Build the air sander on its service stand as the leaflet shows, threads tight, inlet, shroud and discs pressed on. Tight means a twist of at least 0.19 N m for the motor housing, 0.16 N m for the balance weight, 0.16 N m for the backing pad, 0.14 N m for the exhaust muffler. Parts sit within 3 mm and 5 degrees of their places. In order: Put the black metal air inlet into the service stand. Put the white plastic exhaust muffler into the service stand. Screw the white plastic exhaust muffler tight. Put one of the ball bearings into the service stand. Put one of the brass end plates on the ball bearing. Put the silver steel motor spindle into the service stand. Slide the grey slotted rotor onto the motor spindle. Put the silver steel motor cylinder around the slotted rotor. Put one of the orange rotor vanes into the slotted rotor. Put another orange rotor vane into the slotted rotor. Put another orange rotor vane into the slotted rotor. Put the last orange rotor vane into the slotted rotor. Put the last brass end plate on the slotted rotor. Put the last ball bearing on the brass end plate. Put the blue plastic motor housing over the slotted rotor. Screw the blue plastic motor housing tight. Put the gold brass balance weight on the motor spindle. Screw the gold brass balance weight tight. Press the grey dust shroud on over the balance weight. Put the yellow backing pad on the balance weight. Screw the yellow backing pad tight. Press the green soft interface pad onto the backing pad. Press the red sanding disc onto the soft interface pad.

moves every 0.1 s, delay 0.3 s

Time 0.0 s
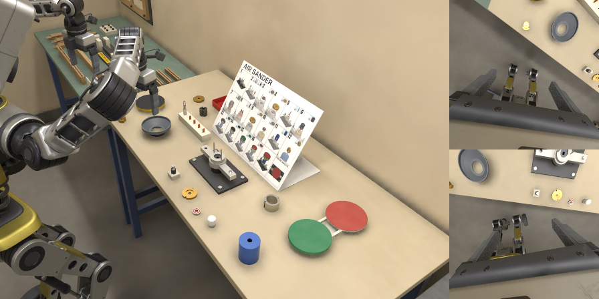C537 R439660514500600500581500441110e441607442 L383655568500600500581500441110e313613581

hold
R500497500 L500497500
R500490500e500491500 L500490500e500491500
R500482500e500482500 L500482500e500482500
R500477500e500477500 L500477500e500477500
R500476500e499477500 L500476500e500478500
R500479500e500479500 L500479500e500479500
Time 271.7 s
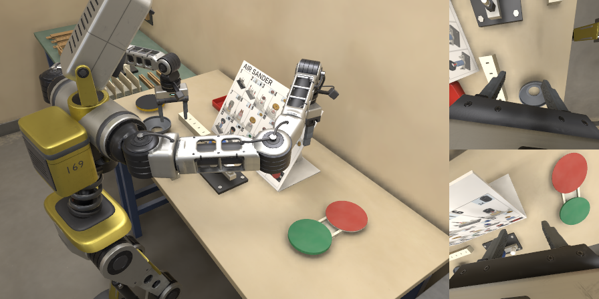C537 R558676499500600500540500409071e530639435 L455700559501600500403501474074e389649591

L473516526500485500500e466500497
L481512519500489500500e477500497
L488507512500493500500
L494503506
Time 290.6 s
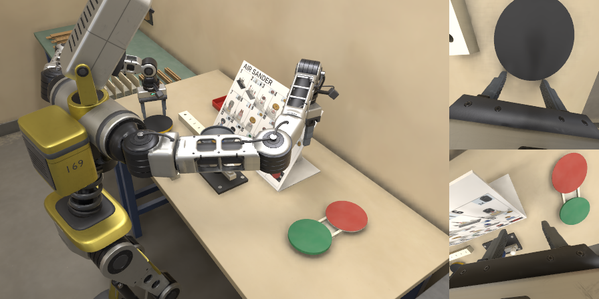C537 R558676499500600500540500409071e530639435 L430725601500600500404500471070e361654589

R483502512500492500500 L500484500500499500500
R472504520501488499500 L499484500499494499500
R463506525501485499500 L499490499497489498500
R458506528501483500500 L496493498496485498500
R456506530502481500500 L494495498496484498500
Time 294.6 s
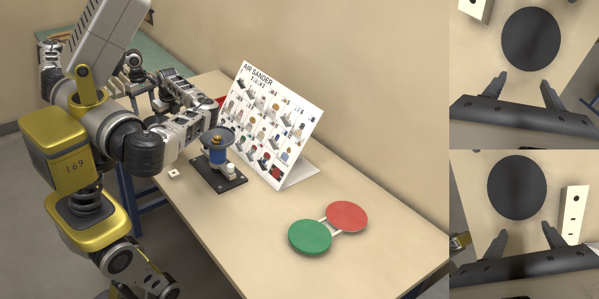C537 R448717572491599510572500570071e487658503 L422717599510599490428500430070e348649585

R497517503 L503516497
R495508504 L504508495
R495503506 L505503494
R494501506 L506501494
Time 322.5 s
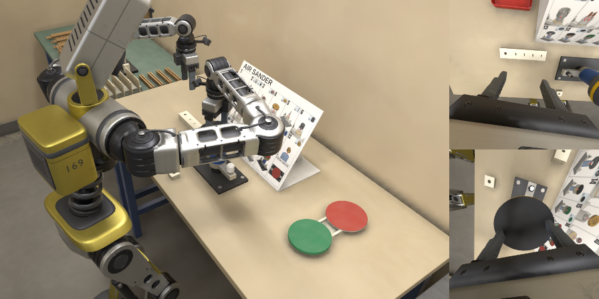C537 R497684519500600500537500593086e528642455 L469676580500600500541500409070e399633588

R500501500500448500500
R500506500500467500500
R500510500
R500509499500498500500
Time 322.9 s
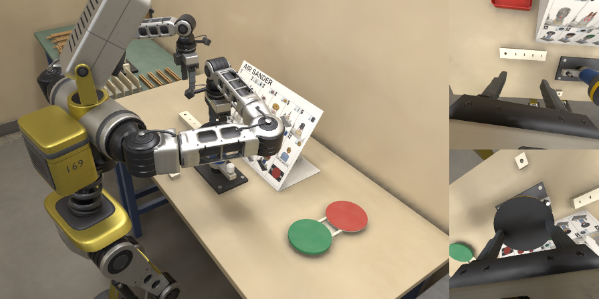C537 R496684519500600500456500590086e528642455 L469676580500600500541500409070e399633588

hold
hold
hold
R500509500499524500500
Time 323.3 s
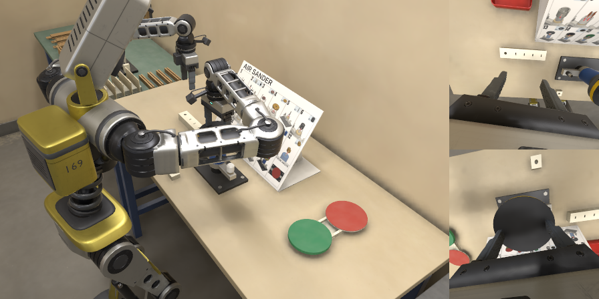C537 R496685519500600501439500579086e528643455 L469676580500600500541500409070e399633588

R500509500500547500500e500500500
R500509500500556501500
R500509500500557501500
R500509500500558500500
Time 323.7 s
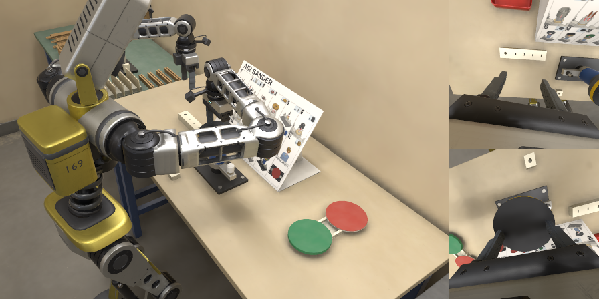C537 R496685519501600500468500595086e528643455 L469676580500600500541500409070e399633588

R500509500500557500500
R500509500500557501500e501501499
R500509500500557501500
R500509500500557500500
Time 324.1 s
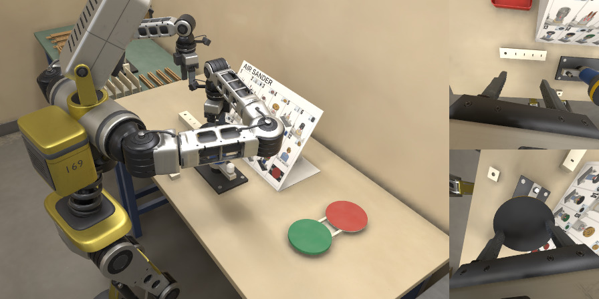C537 R496685519501600500539499592086e528643455 L469676580500600500541500409070e399633588

R500509500500557500500
R501509500500557500500
R501509500500557501500e500502500
R501509500500558500500e500501499
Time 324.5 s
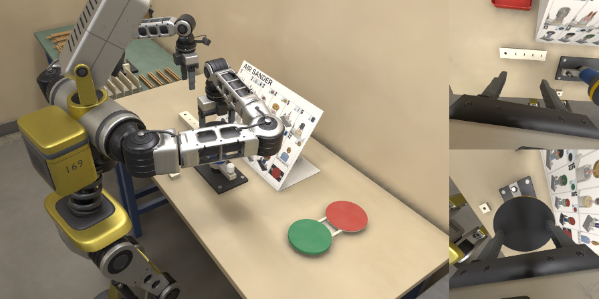C537 R496685518501600500594499533086e528642455 L469676580500600500541500409070e399633588

R500509500500558500500e500500499
R501509500500557500500e500502500
R501509500500557501500e500503499
R501509500500557500500e500500499
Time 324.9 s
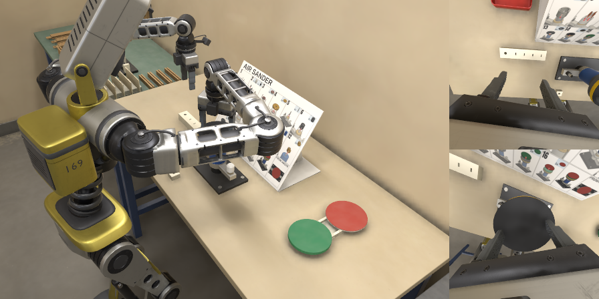C537 R496685519501600500582500443086e528641455 L469676580500600500541500409070e399633588

R501509500500557500500
R501509500500558500500
R501509500500558500500
R500510500500558500500
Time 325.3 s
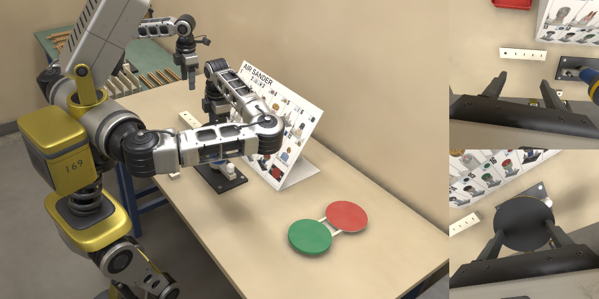C537 R496685519500600500525500403086e528641455 L469676580500600500541500409070e399633588

R500510500499555500500
R500510500500536500500e500499499
Re500499499
hold
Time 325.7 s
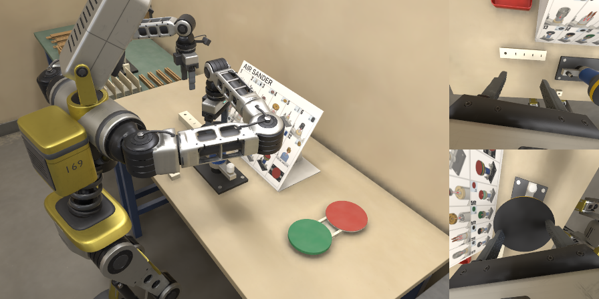C537 R496685519500600500446500416086e528641455 L469676580500600500541500409070e399633588

hold
R501501501500500500500
hold
hold
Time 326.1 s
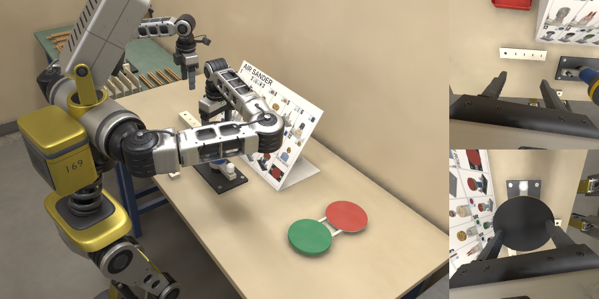C537 R496685519500600500430500428086e528639454 L469676580500600500541500409070e399633588

hold
R500500500500500500500
hold
hold
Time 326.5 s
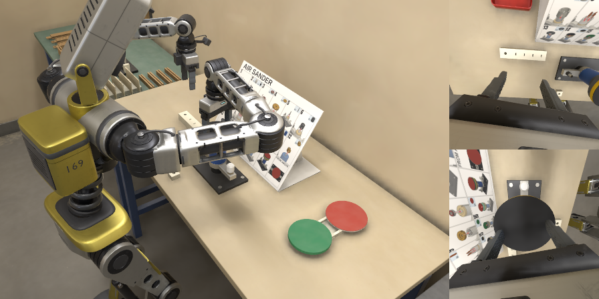C537 R496685519500600500431500428086e528639455 L469676580500600500541500409070e399633588

hold
R500501500500499500524
R500505499500491500500
R500509499500481500500
R501509499499482500500
R501508499499490500500
R501500499499495500500
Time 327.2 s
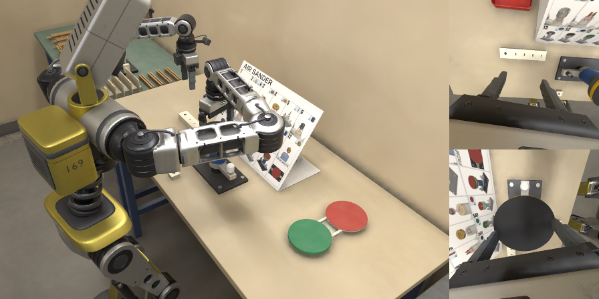C537 R496685519500600500435500424110e528639454 L469676580500600500541500409070e399633588

R501489498500496500500
R504478495500491500500
R507475489500486500500
R515483479500483500500
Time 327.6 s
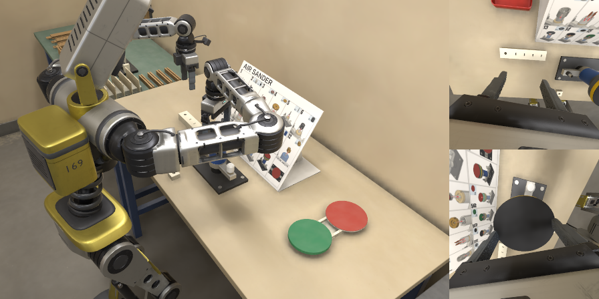C537 R496684519500600500450500413110e528639454 L469676580500600500541500409070e399633588

R522494470500481500500
R527505462500482500500
R529513459500484500500
R530518458499484500500
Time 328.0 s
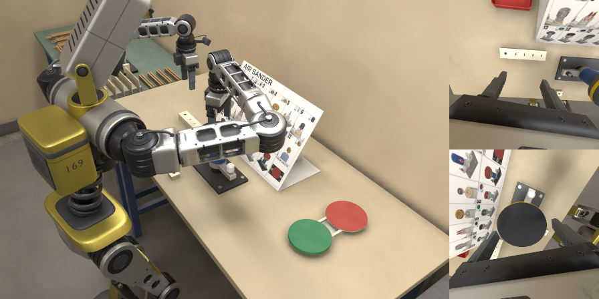C537 R500676514500600500466500406110e529637449 L469676580500600500541500409070e399633588

R530520458499483500500
R529520458500483500500
R529520459500483500500
R530520459499483500500
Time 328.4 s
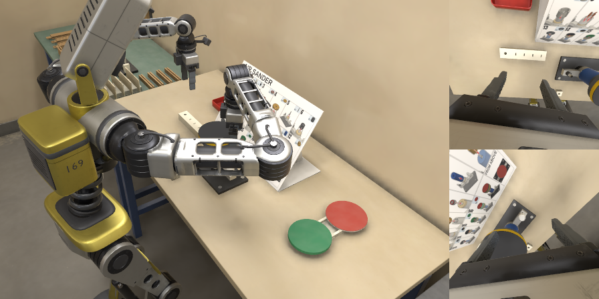C537 R512681497500600500491500400110e529641428 L469676580500600500541500409070e399633588

R530520458499483500500
R530519458500483500500
R529519458500483500500
R529520458500483499500
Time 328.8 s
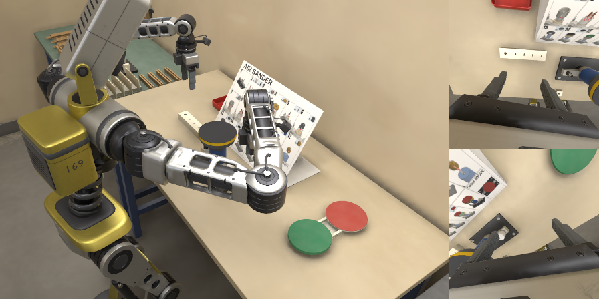C537 R525689479500600500516500401110e524644407 L469676580500600500541500409070e399633588

R530520459500483499500
R530520459500483500500
R529519459499483500500
R527518461499484500500
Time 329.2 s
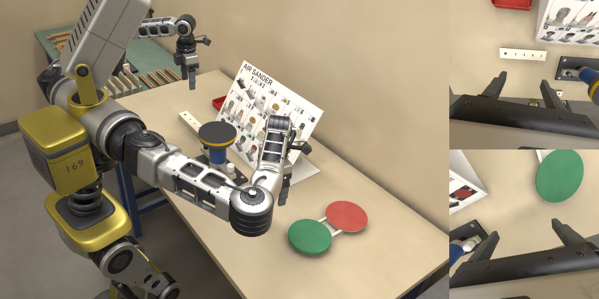C537 R539699458500600500543500410110e513644390 L469676580500600500541500409070e399633588

R524516465500486500500
R518512474500490499500
R512508484500493499500
R506503493
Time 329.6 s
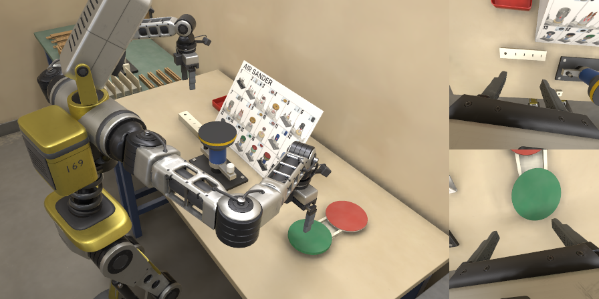C537 R550706443499600500562500421110e509643385 L469676580500600500541500409070e399633588

hold
R500500500
hold
hold
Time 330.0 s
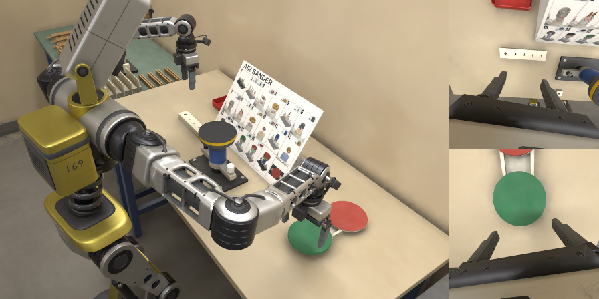C537 R556710435500600500570500429110e507642384 L469676580500600500541500409070e399633588

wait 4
R500510500
R499521501500501500500
R499529501
R500530501500501500500
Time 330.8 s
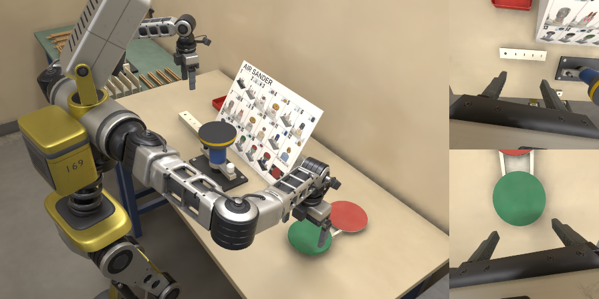C537 R556711435500600500570500428110e507642384 L469676580500600500541500409070e399633588

R502524502
R503516503
R502508502
hold
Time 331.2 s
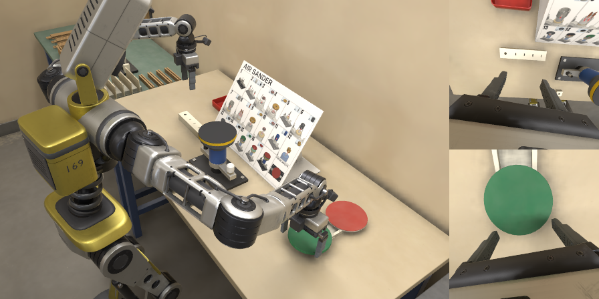C537 R556722436500600500569500427110e509644385 L469676580500600500541500409070e399633588

hold
R500499500500500500497
R500499500500500500496
hold
hold
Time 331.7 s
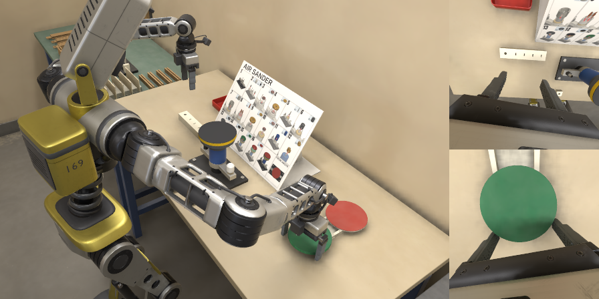C537 R557725436500600500569500427110e511645387 L469676580500600500541500409070e399633588

R500500500500500500497
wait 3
R500492500500500500497
R500482501
R499472502500500500497
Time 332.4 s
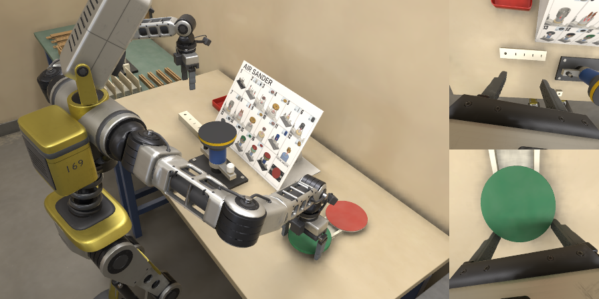C537 R557725436500600500569500427105e511645387 L469676580500600500541500409070e399633588

R497465504500500500497
R493460508500500500497
R488459514500500500497
R482463520500500500497
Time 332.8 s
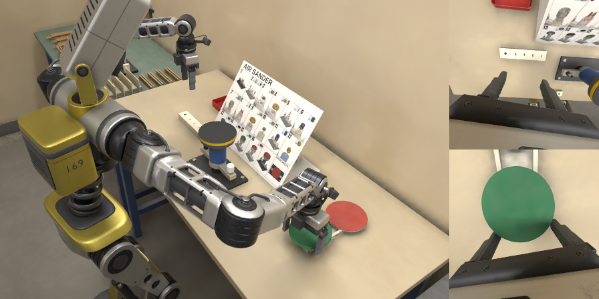C537 R556718437500600500569500428103e509644386 L469676580500600500541500409070e399633588

R477469525500500501497
R473476530500500501497
R471482532500500500497
R470486534500500500497
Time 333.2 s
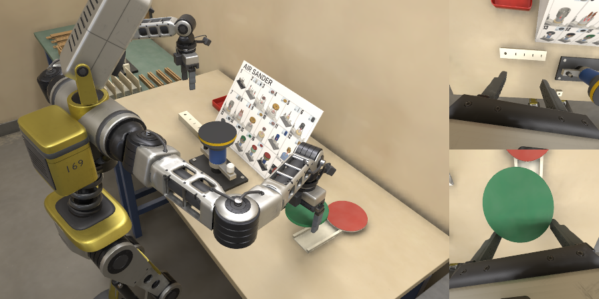C537 R551701442501600500569500427101e508642385 L469676580500600500541500409070e399633588

R470488534500500501497
R470489535500500501497
R469489535500500500497
R469488535500500500497e519501528
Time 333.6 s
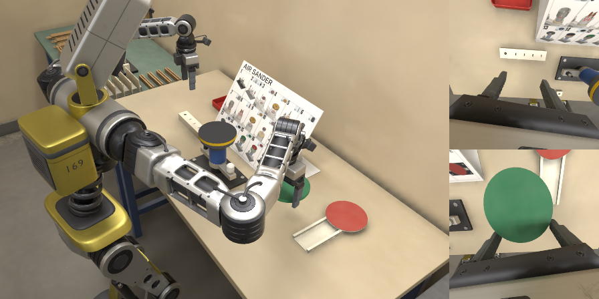C537 R539692456501600500569500427099e512643389 L469676580500600500541500409070e399633588

R469488534500500500497
R469488534500500500497
R469489534500500501497
R470489534500500501497
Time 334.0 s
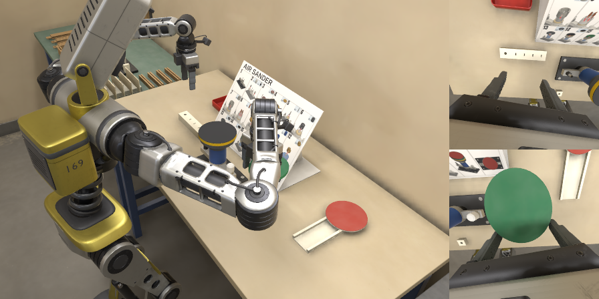C537 R524687473501600500569499427097e522645404 L469676580500600500541500409070e399633588

R469489535501500500497
R469489535501500500497e509490546
R469489534500500501497e506483545 Le499499500
R469490534500500501497e502483546
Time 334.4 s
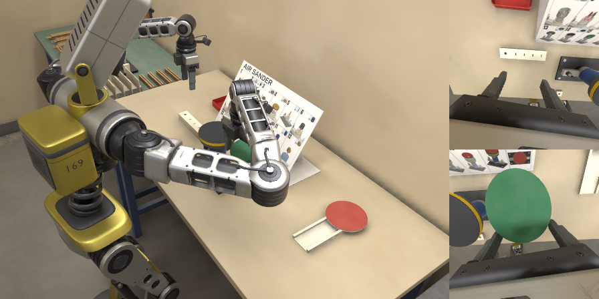C537 R513682485500600499569499427095e527645418 L469676580500600500541500409070e399633588

R470493533500500500497e499481543
R473499530501500500497e496487539
R478504525501500500497e496496531
R486509516501500500497e497502520
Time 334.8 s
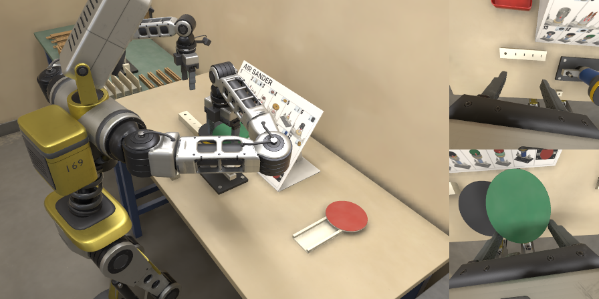C537 R497677502500600499568500427093e530638442 L469676580500600500541500409070e399632588

R493511508500500500497
R498508502500500501497
R500503501501500501497
R500500500501500500497
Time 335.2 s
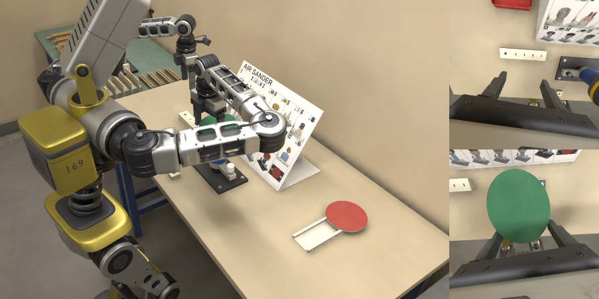C537 R489679511500600500568500427092e528637452 L469676580500600500541500409070e399632588

R500500500500500500497
R500500500500499500497
R500500500500499500497
R500500500500500500497
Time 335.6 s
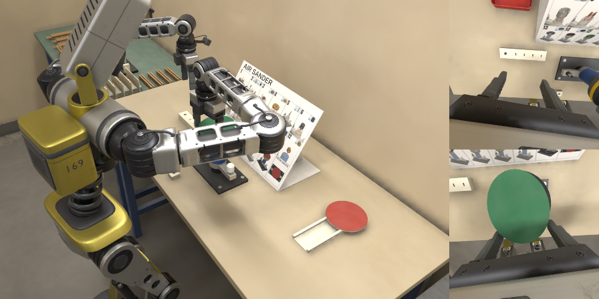C537 R489681512500600500568500427091e528638452 L469676580500600500541500409070e399632588

R500500500500501500497
R500500500500500500497
R500500500500500500497
R500500500500500500497
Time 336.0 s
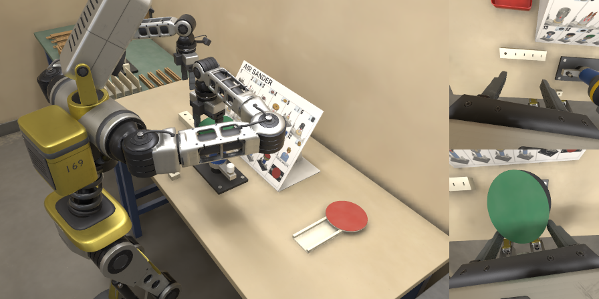C537 R489681512500600500569500427089e528638452 L469676580500600500541500409070e399632588

R500500500500500500497
R500500500500500500497
R502503501499500500497
R503507502
R503508501499500500497
R501508500
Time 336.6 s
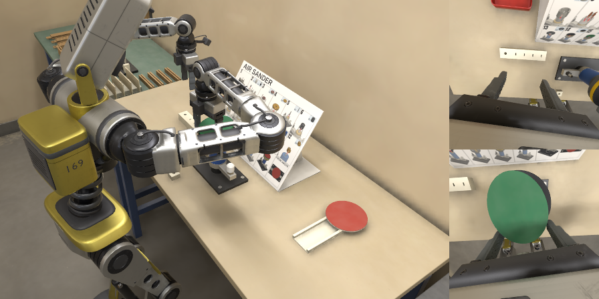C537 R489681512500600500568500427088e528638452 L469676580500600500541500409070e399632588

R500505500500500500497
hold
R500500500500500500497
hold
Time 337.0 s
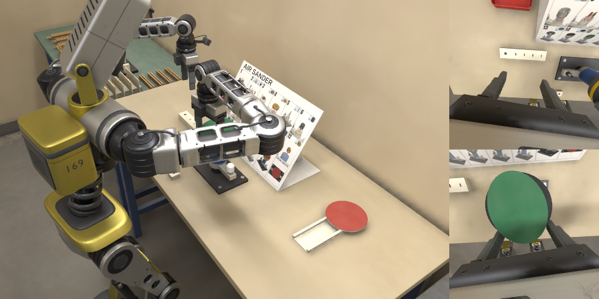C537 R490684512500600499568499427087e528640452 L469676580500600500541500409070e399632588

R500500500500500500524
hold
hold
hold
R500499500
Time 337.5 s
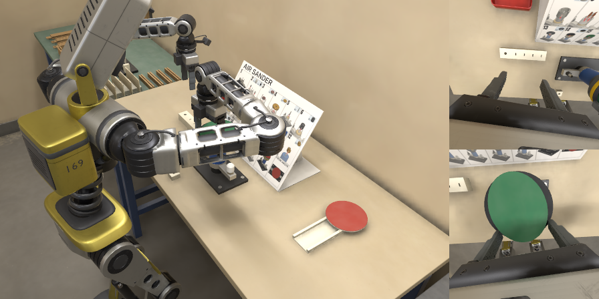C537 R490685512500600499568499427110e528640452 L469676580500600500541500409070e399632588

R498496498
R496492496
R496489496
R498489498
R500493500
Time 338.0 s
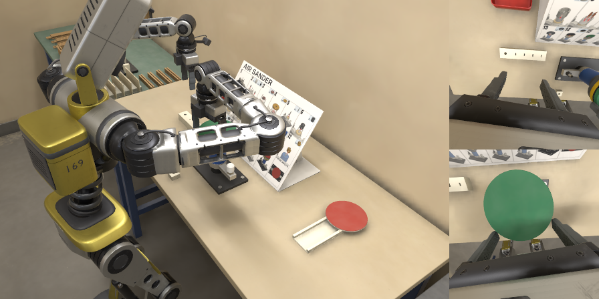C537 R489684512500600499569499427110e528639452 L469676580500600500541500409070e399632588

hold
hold
hold
R505500506500500500460
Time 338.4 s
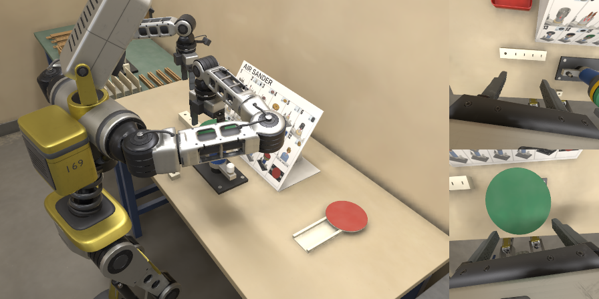C537 R489680511500600499568499427110e528638452 L469676580500600500541500409070e399632588

R511500512
R516501515
R517502516501500500500
R513505512
R507508507
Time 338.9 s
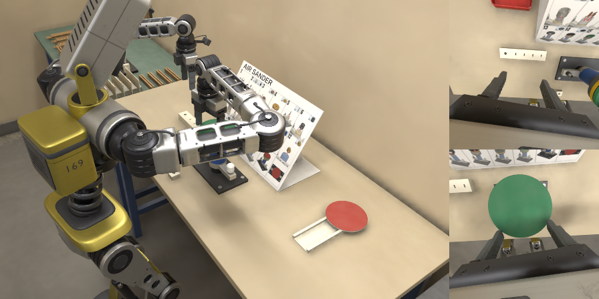C537 R491680513500600499568499427074e528638453 L469676580500600500541500409070e399632588

R502510503
R500510501
hold
hold
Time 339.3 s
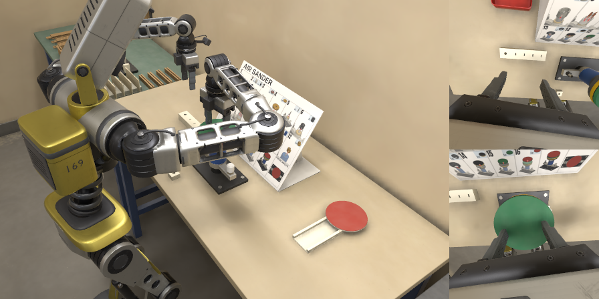C537 R496682518499600499569500427070e528639455 L469676580500600500541500409070e399632588

hold
hold
R500498500500499500540
R502486499
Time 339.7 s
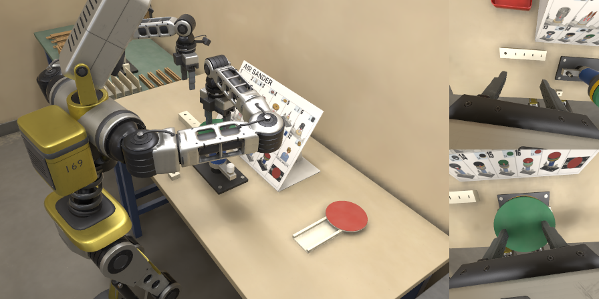C537 R496682519500600500569500427070e528639455 L469676580500600500541500409070e399632588

R509475494
R519472486e502485483
R531484478e505492468
R541498472
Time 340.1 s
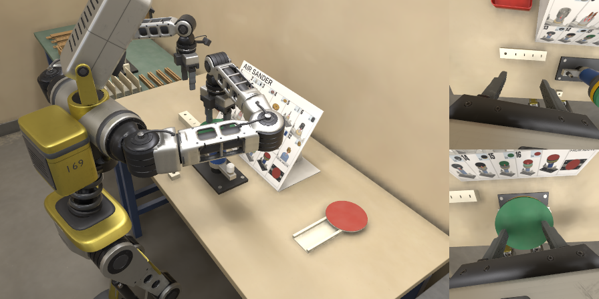C537 R498677518500600500569500428070e528637454 L469676580500600500541500409070e399633588

R545509469
R545515468
R544517469
R544517469
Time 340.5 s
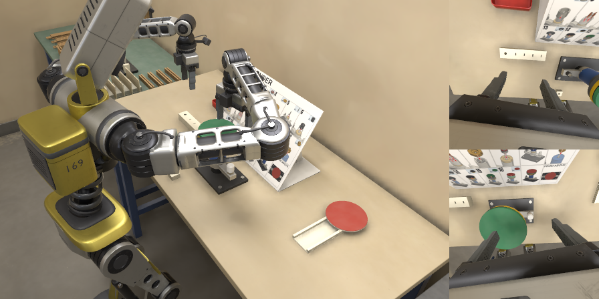C537 R512674508500600500569500428110e529636443 L469676580500600500541500409070e399632588

R544517469
R544517469
R544517470
R544517470e495503480
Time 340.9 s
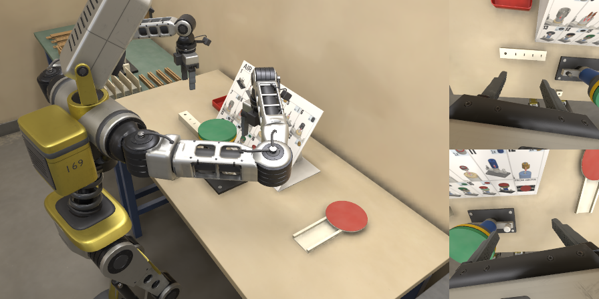C537 R533682493500600500569500428110e528641422 L469676580500600500541500409070e399632588

R544517469e495501483
R545516469
R544517469
R544517469
